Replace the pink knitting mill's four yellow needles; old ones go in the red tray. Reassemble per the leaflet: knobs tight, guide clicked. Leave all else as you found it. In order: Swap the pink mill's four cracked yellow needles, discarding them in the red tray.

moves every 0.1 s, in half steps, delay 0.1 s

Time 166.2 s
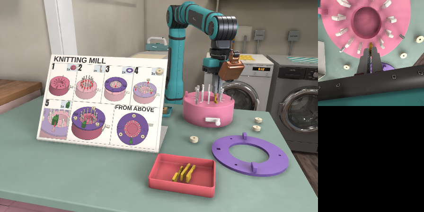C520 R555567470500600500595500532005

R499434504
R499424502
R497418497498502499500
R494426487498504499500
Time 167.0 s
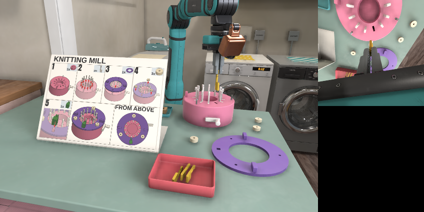C520 R552547461502600495597500525005

R455538372474530496500
R452540369472530497500
R452540368470530498500
R452540367470530499500
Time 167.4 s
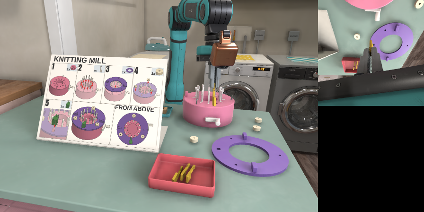C520 R544554437502598480600500507005

R452540366470530503500
R450538366470530504500
R451538366472530505500
R451538366472530505500
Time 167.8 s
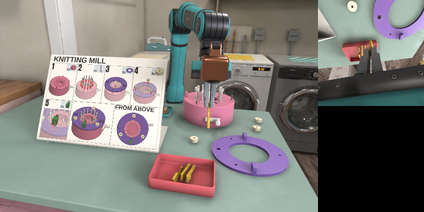C520 R536561415496594465600500490005

R450538368473530506500
R452538373473530507500
R456540389475526508500
R465546410479522506500
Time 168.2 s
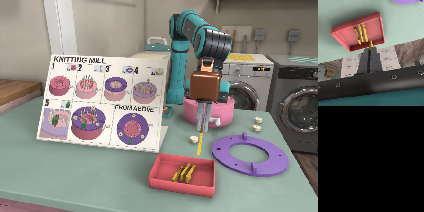C520 R526570388484586451595500469005

R476554443485514505500
R487558471
R494548492496502502500
R498532501
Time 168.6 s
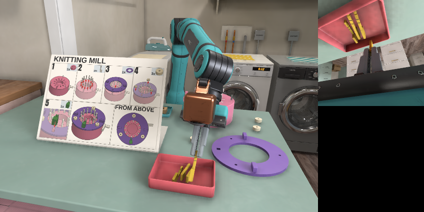C520 R522579378477581447592500461005

R499516503
hold
hold
hold
R499496503500500500515
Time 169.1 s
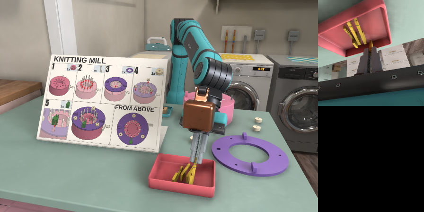C520 R522584377477581446592500461005

hold
hold
hold
hold
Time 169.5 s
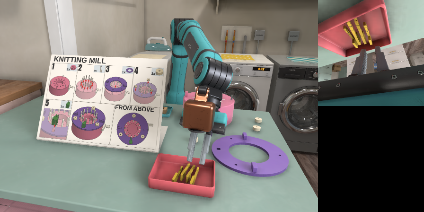C520 R522584377477581446592500461020

hold
hold
hold
R501484502
R500468504500502500494
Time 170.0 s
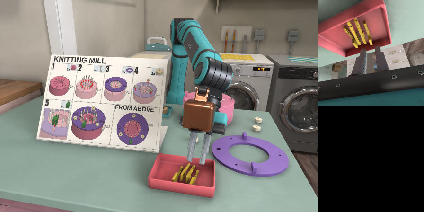C520 R522584377477581446592500461020

R500450522500508500500
R503444547502518499500
R509450586505532496500
R513460616508542494500
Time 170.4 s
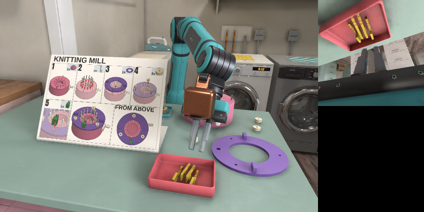C520 R523575382474582448589500455014

R515470635510550492500
R516472642510554493500
R517474643510556493500
R516474642509556492500
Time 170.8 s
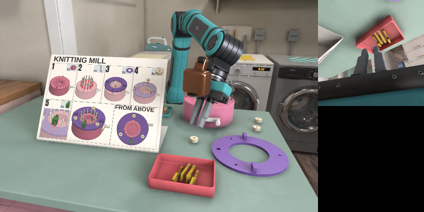C520 R526570407464585463571499429014

R518474644508554491500
R521474644508554489500
R524474645507554488500
R524476644506556488500
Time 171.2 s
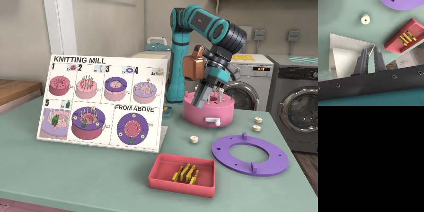C520 R530566433459589480542499409014

R524476644506556490500
R526478644506556489500
R526480645505556489500
R524486644502556486500
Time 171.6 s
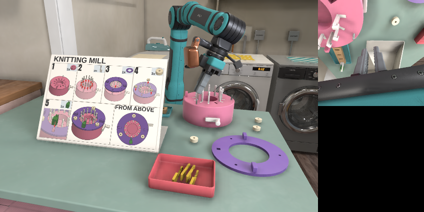C520 R534562456460592494513499401014

R521492639501554486500
R514496627499552488500
R495498598500550488500
R472500566499550488500
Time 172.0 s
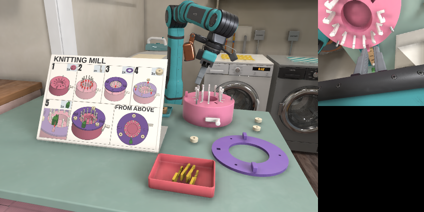C520 R538561483469595507475498403014

R441506541498554488500
R417510530496560489500
R399514526492568488500
R390518525490572488500
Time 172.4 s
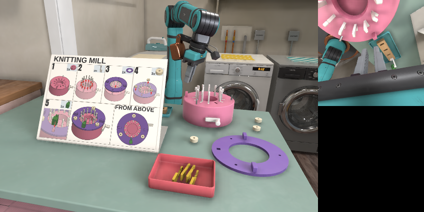C520 R527562491480597514442500418014

R386518525488576489500
R386520525489576492500
R385518523486576495500
R383520522486576496500
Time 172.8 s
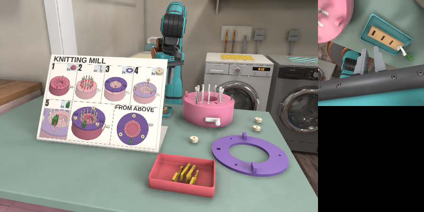C520 R506566495494599513411501455014

R384518522484574497500
R388518520484572499500
R404516519486562502500
R421516515490550504500
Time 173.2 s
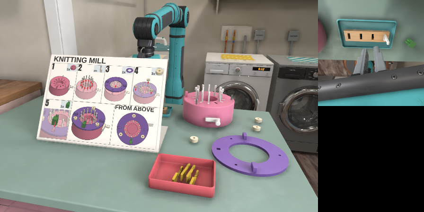C520 R485570499501600504400501501014

R449516511494534502500
R473518506496518503500
R489512504
R498504502498502502500
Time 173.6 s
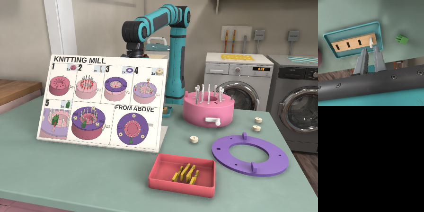C520 R476573500500600500402500521014

R500498502
R502498502500500500500
hold
R500500500
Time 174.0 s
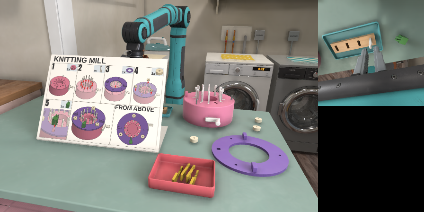C520 R476574500500600500402500522014

R502506500
R502514502
R504528501
R502536502
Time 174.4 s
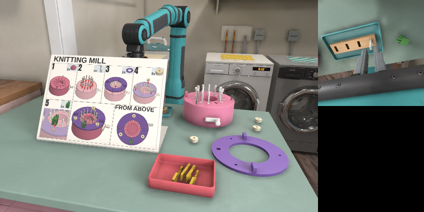C520 R476576500500600500402500521014

R502534502
R500522502
R500508502
R500502502
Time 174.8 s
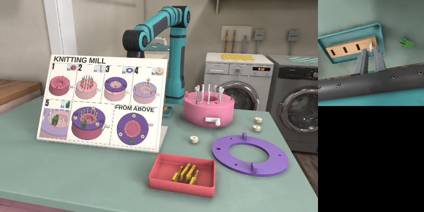C520 R476582500500600500402500521014

hold
R500498502500500500486
hold
hold
hold
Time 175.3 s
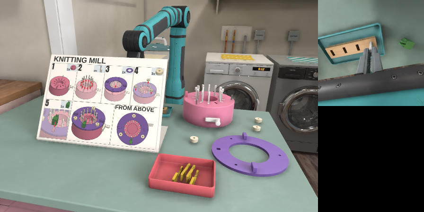C520 R476582500500600500402500521005

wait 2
R500490502
R500482502
R500474502
R500466502
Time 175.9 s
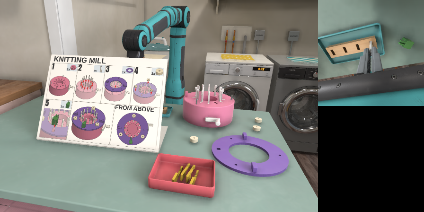C520 R476581500500600500402500521005

R504452501500496500500
R512440497500486500500
R530442489500460500500
R550450483500432500500
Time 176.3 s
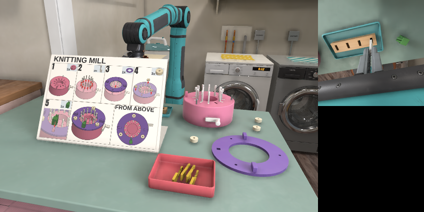C520 R477573500500600500402500518005

R568458476500410500500
R576462471500398500500
R582464471500394500500
R582464471499394497500
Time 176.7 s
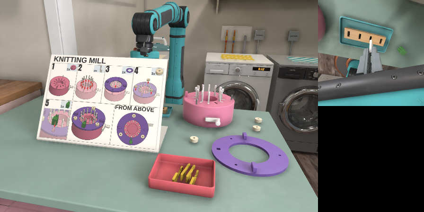C520 R487564496499600500405500467005

R581464474499394497500
R579464471498392499500
R581466471499392498500
R581464472499392498500
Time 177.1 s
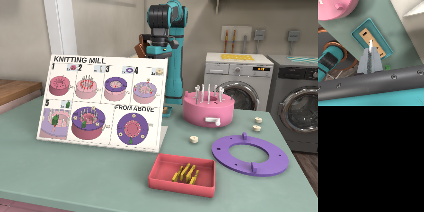C520 R502558490500600500448500415005

R582466473499392498500
R580464472500392500500
R581466470500392500500
R582468470500394498500
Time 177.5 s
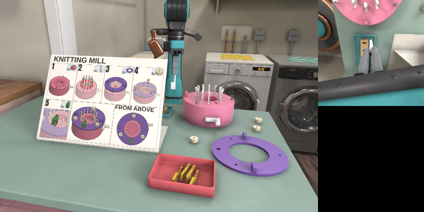C520 R517552484500600500515500401005

R582472471499392497500
R582478472499392497500
R582484471498390499500
R583492470499390498500
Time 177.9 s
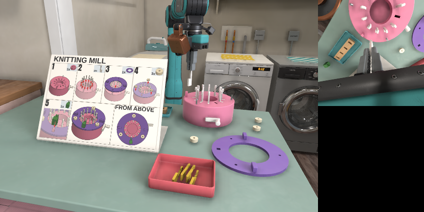C520 R533547478500600500575500434005

R580496471499392498500
R575500472501398497500
R563510476500414498500
R550526481500432500500
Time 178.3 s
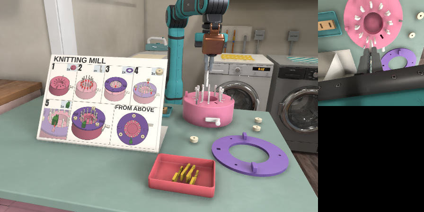C520 R548546473500600500600500498005

R531550490500458500500
R515566495500478500500
R504562499
R499542502
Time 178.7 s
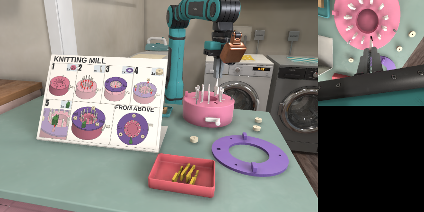C520 R555554470499600500595500531005

R499520504
hold
hold
hold
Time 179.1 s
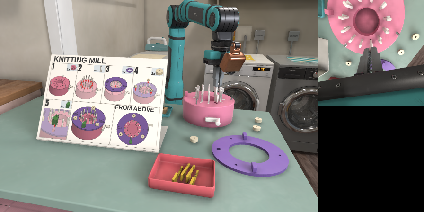C520 R555560470500600500595500531005

R497498501
R497500501
R497504501
R497506501
R497506501
R499508502
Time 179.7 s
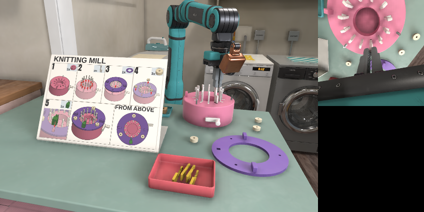C520 R555561469500600500595500531005

R499508502
R499510502
R499510502
R499510502
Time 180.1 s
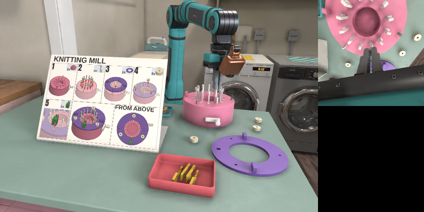C520 R555563469500600500595500531005

R499510502
R499508502
R499508502
R499508502
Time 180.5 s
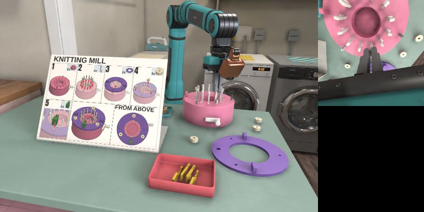C520 R555566469500600500595500531005

R499510502
R499510502
R499510502
R499510502
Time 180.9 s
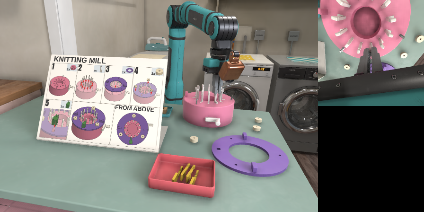C520 R555568469500600500595500531005

R499508502
R499504502
hold
hold
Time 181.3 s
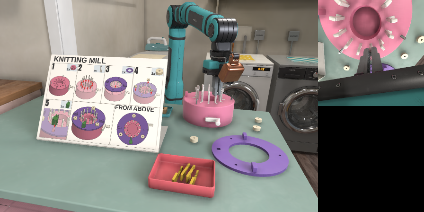C520 R555569469500600500595500531005

R499498502
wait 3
R499498502500500500514
R499498502500500500509
hold
hold
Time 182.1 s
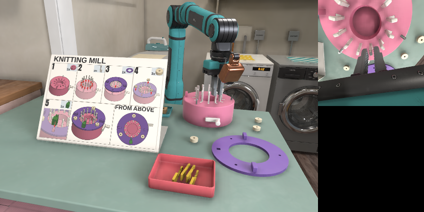C520 R555569469499600500595500531014

hold
R499492502
R499482502
R499464502
R499454497499500497512
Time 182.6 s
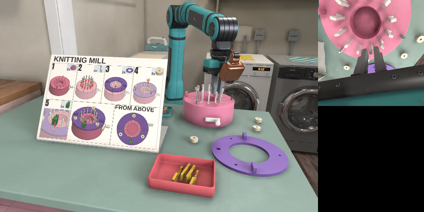C520 R555568469499600500595500531014

R501452484499502497500
R502466461500506500500
R508492431500512500500
R510516407500518500500
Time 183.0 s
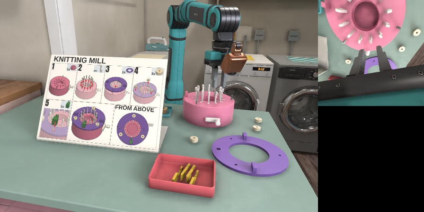C520 R556560465500600500596500529026

R512532387500522500500
R513538377500524500500
R513542374500524500500
R514542373498524500500
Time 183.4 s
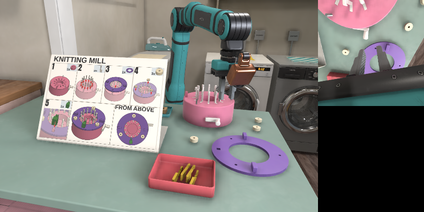C520 R558565446500600500599500517026

R515542373498524500500
R516542373498524500500
R515542373500524500500
R514540374498524500500
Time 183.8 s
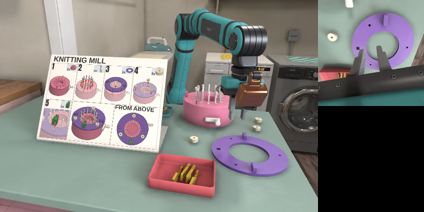C520 R561574422500600500600500502026

R513540378498522500500
R511536389498520500500
R509534409500518500500
R507528432498514500500
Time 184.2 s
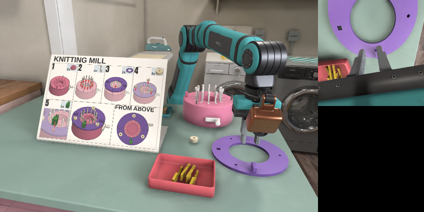C520 R564582397500600501599500486026

R504524463498508500500
R501518486
R500510498
hold
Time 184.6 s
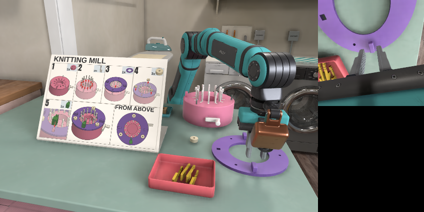C520 R565587390500600500598500481026

hold
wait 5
R498514500
R498530498
R498542498
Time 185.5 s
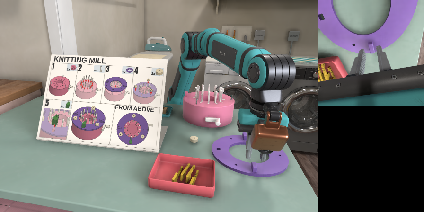C520 R565589389500600500598500481026

R498536502
R499522504
hold
hold
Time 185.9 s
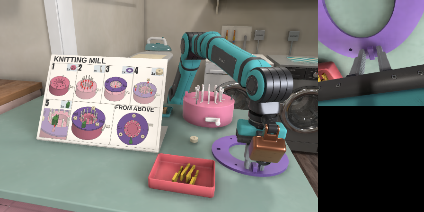C520 R565596389500600500598500481026

hold
R498498502500502500474
hold
hold
hold
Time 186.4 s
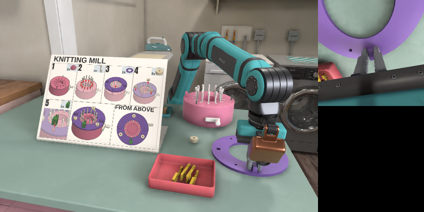C520 R565596389500600500598500480014

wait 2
R498484502
R498468502
R499436506
R497410515
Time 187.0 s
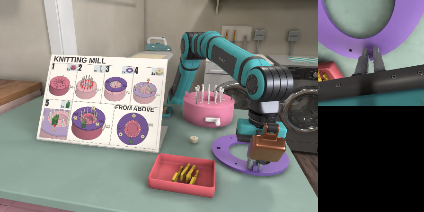C520 R564594389500600500598500480011

R493384528
R488372541
R483376565
R475390589
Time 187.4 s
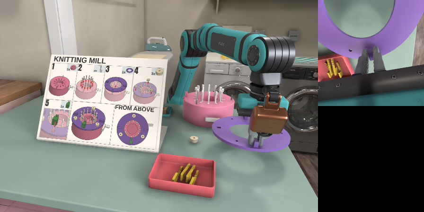C520 R564575393500600500598500480011

R470414612
R467436627
R464456636
R463472638
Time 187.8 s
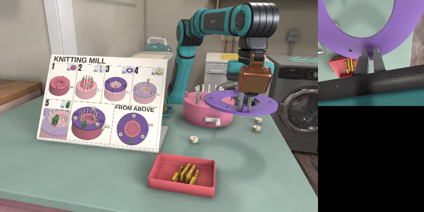C520 R559559412500600499598500480011

R463482638
R463490638
R465494636
R465496628
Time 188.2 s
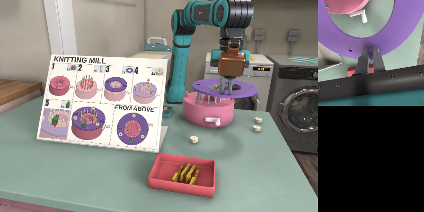C520 R552556437500600499598500480011

R471504606
R478512580
R487520548
R495522524
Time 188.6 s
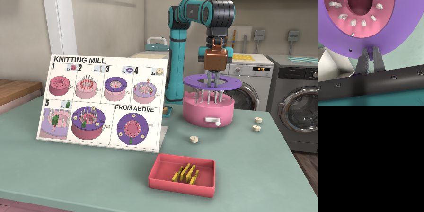C520 R547556456500600499598500480011

hold
R498504502
hold
hold
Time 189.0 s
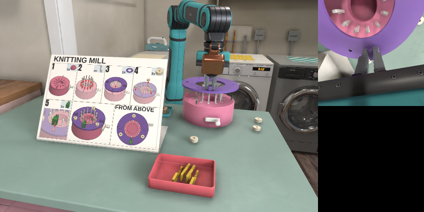C520 R546560460500600500598500480011

R499498504
R501500506502498500500
R501502506
R501504504
R498504502
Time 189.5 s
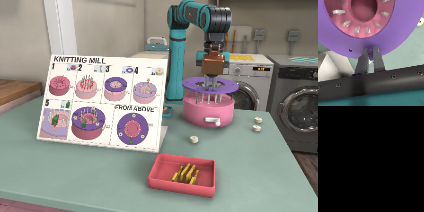C520 R546561460500600500598500481011

R498504502
R498504502
R498508502
R498508502
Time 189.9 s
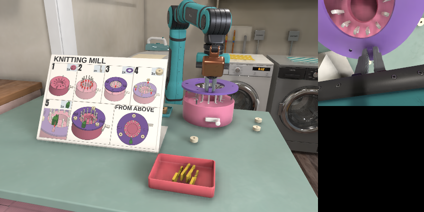C520 R546562460500600500598500481011

R498510502
R500510502
R500510502
R498510502
